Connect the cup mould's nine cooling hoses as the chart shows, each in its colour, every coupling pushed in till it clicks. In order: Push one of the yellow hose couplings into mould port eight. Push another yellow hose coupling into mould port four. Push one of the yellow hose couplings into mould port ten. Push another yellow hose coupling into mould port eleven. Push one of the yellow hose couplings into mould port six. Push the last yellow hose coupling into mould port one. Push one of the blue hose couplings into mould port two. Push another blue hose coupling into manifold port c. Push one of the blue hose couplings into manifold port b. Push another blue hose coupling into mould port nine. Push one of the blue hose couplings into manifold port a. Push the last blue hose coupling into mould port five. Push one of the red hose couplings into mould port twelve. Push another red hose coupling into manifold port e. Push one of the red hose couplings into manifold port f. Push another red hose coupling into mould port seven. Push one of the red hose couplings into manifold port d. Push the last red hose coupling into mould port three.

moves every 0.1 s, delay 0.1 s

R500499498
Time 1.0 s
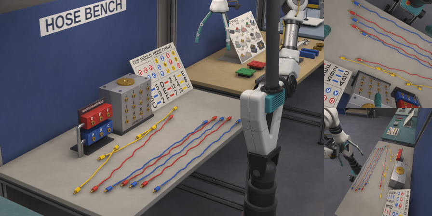C523 R566670837500600500440500420175t500404700i583548700m417548700e650625839

Rt500506500i495497500m505497500
R500500498t500512500i490494500m510494500
R500501498t500512500i490494500m510494500
Rt500511500i491495500m509495500
Rt500511500i490495500m510495500
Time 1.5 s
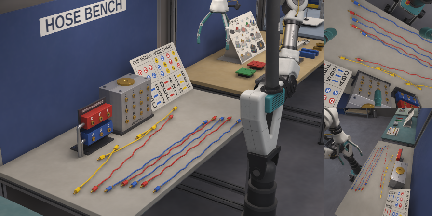C523 R565670837500600500440500420154t500417700i572541700m428541700e650625839

Rt500511500i491495500m509495500
Rt500511500i491495500m509495500
Rt500511500i491494500m509494500
Rt500511500i491494500m509494500
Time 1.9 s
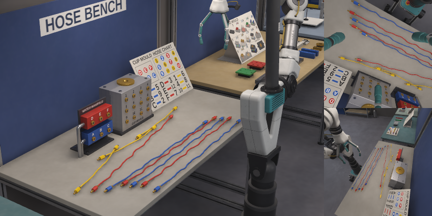C523 R565670837500600500440500420125t500432700i560535700m440535700e650625839

Rt500511500i490494500m510494500
Rt500511500i490495500m510495500
R501498497t500511500i490495500m510495500
R501497496t500512500i490494500m510494500
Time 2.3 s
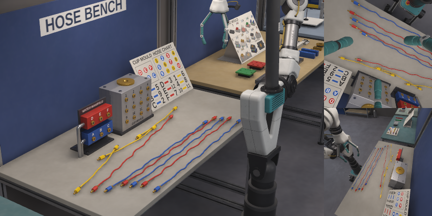C523 R565670837500600500440500420099t500445700i549528700m451528700e650626839

Rt500512500i490494500m510494500
R500498497t500510500i490494500m510494500
Ri496497500m504497500
Rt500503500i495497500m505497500
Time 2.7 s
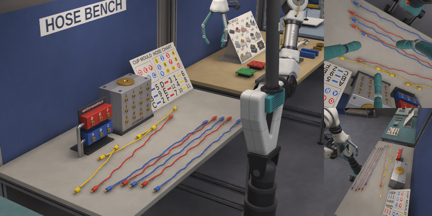C523 R566670837500600500440500420069t500461700i536521700m464521700e650625839

Rt500510498i488493498m512493498
Rt500501500i497499500m503499500 B500501500
B501507500
B502518500
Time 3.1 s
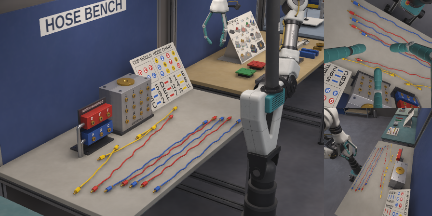C523 R566670837500600500440500420053t500467699i528516699m472516699e650625838

Ri502501500m498501500 B503532500
B505545500
B506555500
B507562500
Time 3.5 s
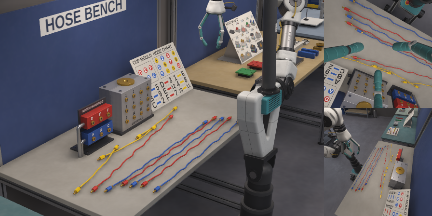C523 R559670830499600499440499420059t500464700i531518700m469518700e641624829

B507566501
B507566501
B507562500
B506557500
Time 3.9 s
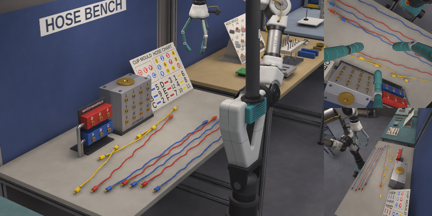C523 R536670805500600500440500420060t500464700i531518700m469518700e619625806

B505549500
B504539501
B503526501
B502513500
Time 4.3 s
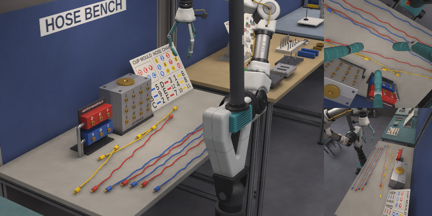C523 R523670791500600500440500420060t500464700i531518700m469518700e609626794

hold
hold
hold
hold
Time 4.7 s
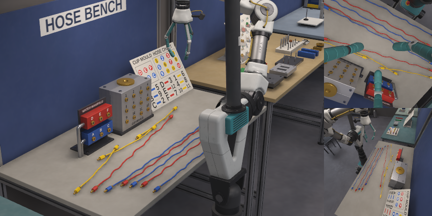C523 R523670791500600500440500420060t500464700i531518700m469518700e609626794

hold
hold
hold
hold
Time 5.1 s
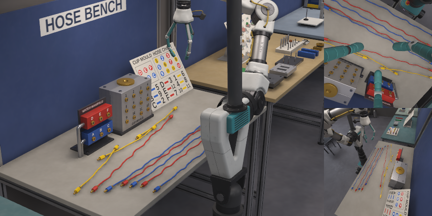C523 R523670791500600500440500420060t500464700i531518700m469518700e607625793

hold
hold
R500498498
R501494497e504492493
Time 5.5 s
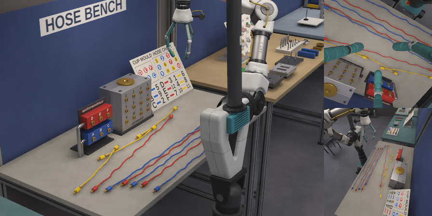C523 R523670791500600500440500420060t500464700i531518700m469518700e607625793

R501488497e506481485
R502480497e508470478
R502473496e507463476
R501468497e506460476
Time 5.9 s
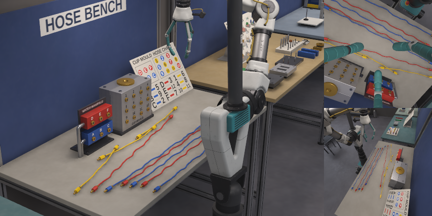C523 R523667791500600500440500420060t500464700i531518700m469518700e608621789

R500465498e504460479
R500465499e503463485
R500466499e502466491
R500468499e502469497
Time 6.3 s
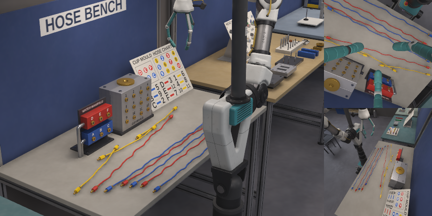C523 R523656791500600500440500420060t500464700i531518700m469518700e609606781

R499469499e502470500
R499469499e502471502
R499470499e502471502
R500469498e502472502
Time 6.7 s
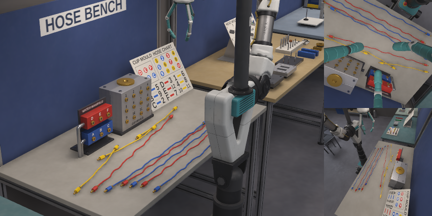C523 R523648791500600500440500420060t500464700i531518700m469518700e609598781

R500471498e502473503
R500470498e502473503
R500470498e502473503
R500470498e502472503
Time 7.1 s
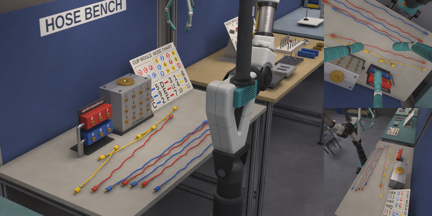C523 R523639791500600500440500420060t500464700i531518700m469518700e609590781

R500470498e502472503
R500470498e501472503
R500470499e501472502
R500470499e501472502
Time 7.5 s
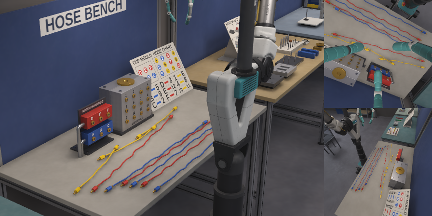C523 R523629791500600500440500420060t500464700i531518700m469518700e609578781

R500471498e502472503
R500475498e503473504
R500481498e503479505
R500488498
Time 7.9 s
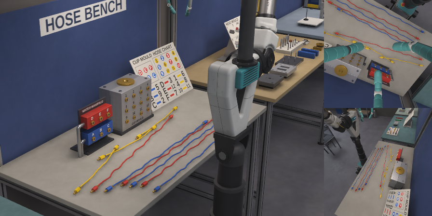C523 R523622791500600500440500420060t500464700i531518700m469518700e609572781

hold
hold
hold
hold
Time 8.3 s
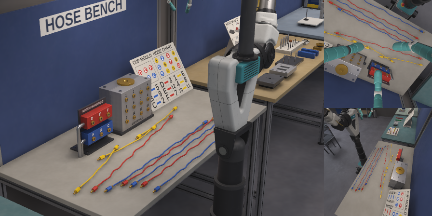C523 R523620791500600500440500420060t500464700i531518700m469518700e609568781

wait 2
R500499499499500501500
R499500500498499503500e506503504
R497502503496498506500e511505505
R496504506494497509500e515507506
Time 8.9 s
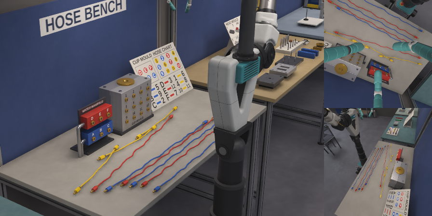C523 R522620792498600498441497420060t500464700i531518700m469518700e610569782

R495505509492496512500e520510508
R493506513490496516500e524513511
R491506517489495520500e528517513
R489506522488496524500e532520514
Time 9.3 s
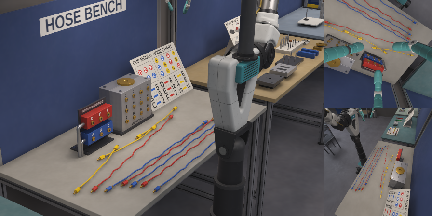C523 R519622795484598488446481418060t500464700i531518700m469518700e616571784

R487505527488496527500e535524515
R486504533488498531500e538528516
R485504541489500535500e540532517
R486504550490503537500e543537518
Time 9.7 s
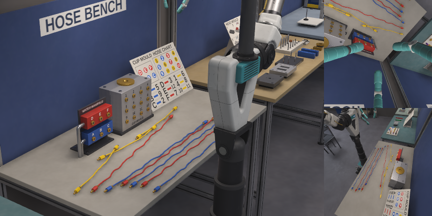C523 R513623804457587475458456421060t500464700i531518700m469518700e626578788

R488506560491507539500e543542519
R491510570492512539500e542547520
R495518581494517538500e541552520
R501530590495522536500e539556520
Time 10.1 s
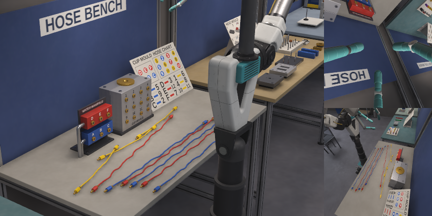C523 R508624823424560473474435429060t500464700i531518700m469518700e638591794

R507546597496527531500e536560520
R514565600497531525500e532563520
R519589597496534517500e528566520
R524614589495535508500e522568520
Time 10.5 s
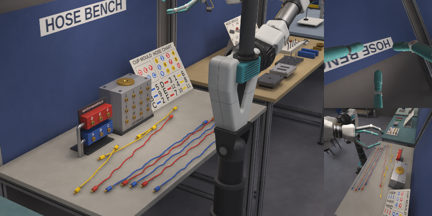C523 R509638855406533496476424439060t500464700i531518700m469518700e648608800

R527639574493535499500e516569520
R529657558491533490500e510568519
R530658544490532483500e503567519
R528642536490530479500e498560517
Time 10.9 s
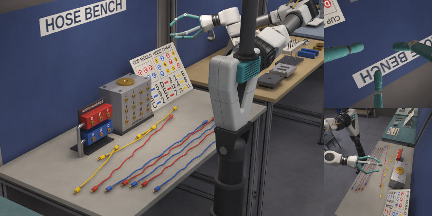C523 R517675877409535522459421455060t500464700i531518700m469518700e652623804

R526616532490529478500e493553516
R525592529490526478500e489545515
R524577522489524477500e485539515
R523566515488521477500e482535514
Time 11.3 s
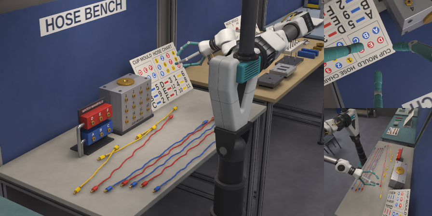C523 R526713889428555541433429479060t500464700i531518700m469518700e651641809

R521560505487518477500
R519555495486515477500
R517549487486511477500
R516543481486508478500
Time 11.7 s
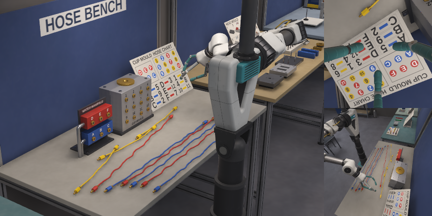C523 R534733892451575544417445501060t500464700i531518700m469518700e645651813

R515537479487505478500e479523511
R516531479489503479500e480518510
R516524481491501480500
R515518483492500482500
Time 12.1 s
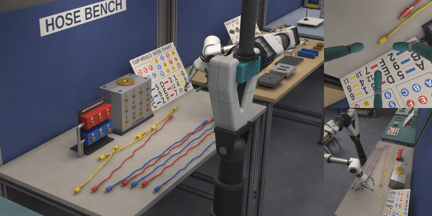C523 R541747885473590534406468512060t500464700i531518700m469518700e638659817

R515513486494499484500
R513509489495498487500
R511506491496498489500
R508504493497499492500
